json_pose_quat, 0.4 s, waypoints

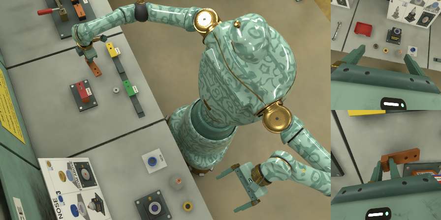R 539 -468 71, 0 -1 -100, -8 100 -1, 20. L 383 370 327, 65 -2 -76, -8 -100 -4, 110. Base. Camera 727 308 1376, -27 -27 -93, -86 50 11
{"right": {"position": [0.539, -0.468, 0.071], "rotation": [0.001, 0.039, -0.999, 0.007], "gripper": 0.020}, "left": {"position": [0.383, 0.370, 0.327], "rotation": [0.007, -0.937, 0.045, -0.346], "gripper": 0.110}, "base": [0.000, 0.000, 0.000]}

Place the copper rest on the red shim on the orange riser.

{"right": {"position": [0.547, -0.438, 0.132], "rotation": [0.002, 0.374, -0.927, 0.003], "gripper": 0.008}, "left": {"position": [0.383, 0.371, 0.327], "rotation": [0.006, -0.937, 0.045, -0.346]}}
